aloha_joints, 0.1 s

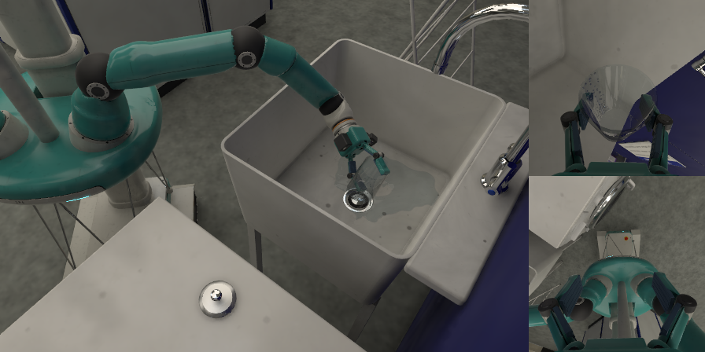R joints -48 28 57 -14 110 45, 371 16 644, 0 0 -100, 0 -100 0, 96. L joints 90 57 62 92 70 -18, 280 804 228, 94 25 -24, 7 54 84, 67. Torso joints 468. Camera 811 516 980, -61 3 -79, 10 99 -4
[1.568, 0.997, 1.081, 1.608, 1.216, -0.307, 0.70, -0.846, 0.487, 0.993, -0.244, 1.919, 0.792, 1.00, 0.468]

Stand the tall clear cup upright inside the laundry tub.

[1.563, 0.985, 1.107, 1.621, 1.193, -0.388, 0.60, -0.846, 0.486, 0.993, -0.244, 1.919, 0.792, 1.00, 0.468]
